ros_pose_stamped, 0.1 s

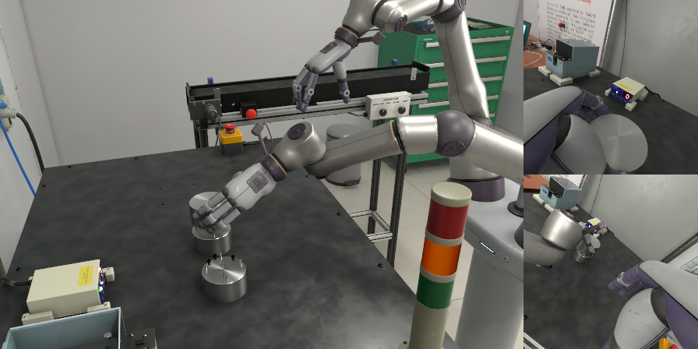R 515 -148 258, 0 0 -100, 99 13 0, 106, tips 16 -12 136, 28 115 137, 6 116 138, -18 116 134. L 836 33 102, 61 -44 -66, -58 -81 0, 81, tips 17 -4 137, 27 -102 138, 5 -102 138, -16 -97 134. Camera 909 943 633, -18 -88 -45, -98 22 -3
right_pose: {position: {x: 0.5147, y: -0.1477, z: 0.2584}, orientation: {x: -0.659, y: -0.752, z: 0.000, w: 0.000}}
right_gripper: {position: 0.1056}
right_thumb: {thumb_x: 0.0164, thumb_y: -0.0121, thumb_z: 0.1358}
right_index: {index_x: 0.0284, index_y: 0.1147, index_z: 0.1373}
right_middle: {middle_x: 0.0055, middle_y: 0.1157, middle_z: 0.1379}
right_ring: {ring_x: -0.0176, ring_y: 0.1158, ring_z: 0.1339}
left_pose: {position: {x: 0.8360, y: 0.0332, z: 0.1024}, orientation: {x: 0.868, y: -0.278, z: 0.392, w: 0.128}}
left_gripper: {position: 0.0814}
left_thumb: {thumb_x: 0.0166, thumb_y: -0.0038, thumb_z: 0.1370}
left_index: {index_x: 0.0271, index_y: -0.1018, index_z: 0.1383}
left_middle: {middle_x: 0.0055, middle_y: -0.1018, middle_z: 0.1377}
left_ring: {ring_x: -0.0159, ring_y: -0.0970, ring_z: 0.1338}

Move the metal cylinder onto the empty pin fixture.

right_pose: {position: {x: 0.5145, y: -0.1477, z: 0.2585}, orientation: {x: -0.659, y: -0.752, z: 0.000, w: 0.000}}
left_pose: {position: {x: 0.8366, y: 0.0351, z: 0.0994}, orientation: {x: 0.867, y: -0.278, z: 0.392, w: 0.128}}
left_gripper: {position: 0.0667}
left_thumb: {thumb_x: 0.0212, thumb_y: -0.0387, thumb_z: 0.1330}
left_index: {index_x: 0.0262, index_y: -0.0833, index_z: 0.1389}
left_middle: {middle_x: 0.0055, middle_y: -0.0901, middle_z: 0.1368}
left_ring: {ring_x: -0.0161, ring_y: -0.0935, ring_z: 0.1338}
